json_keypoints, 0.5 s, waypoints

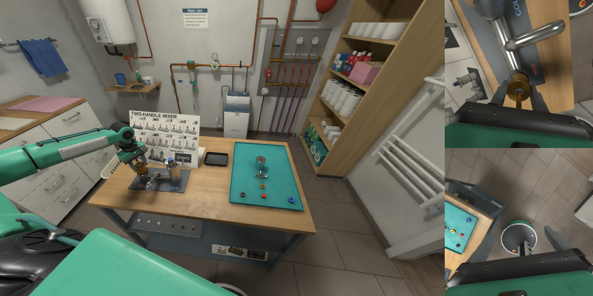R 421 -421 1142, 0 0 -100, -57 -82 0, 110. L 468 595 918, 0 0 -100, -97 24 0, 46. Base. Camera 134 29 1474, 71 26 -65, 35 -94 0
{"right": {"points": [420.4, -421.4, 1262.0, 457.6, -367.7, 1142.2, 383.5, -474.5, 1141.9]}, "left": {"points": [467.7, 595.2, 1038.4, 435.3, 603.1, 918.5, 499.8, 587.0, 918.4]}, "base": [0.0, 0.0, 0.000]}

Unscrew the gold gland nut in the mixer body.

{"right": {"points": [420.1, -421.0, 1262.0, 457.4, -367.4, 1142.2, 383.3, -474.2, 1141.9]}, "left": {"points": [466.5, 596.6, 1040.6, 443.7, 577.2, 920.7, 489.2, 615.6, 920.6]}, "base": [-0.1, 0.0, 0.000]}
